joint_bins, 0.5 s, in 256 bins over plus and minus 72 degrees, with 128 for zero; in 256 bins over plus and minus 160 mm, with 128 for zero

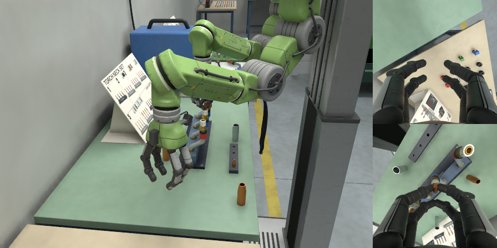R joints -40 -27 51 90 118 150 115, 326 7 184, 0 0 -100, 74 67 0, 4, tips 18 -9 145, 18 12 146, -18 4 145, -18 -5 145. L joints 44 -16 57 71 126 138 53, 370 486 201, 4 7 -100, -86 50 0, 34, tips 18 25 147, 18 -25 146, -18 -25 146, -18 25 146. Torso joints 847. Base. Camera 230 1089 652, 13 -88 -45, -99 -13 -3

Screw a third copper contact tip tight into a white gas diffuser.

128 129 125 131 125 132 142 0 128 128 128 128 128 128 128 128 128 128 128 128 128 128 128 128 128 128 128 69 128 128 128 128 128 128 128 128 128 128 128 128 128 128 128 128
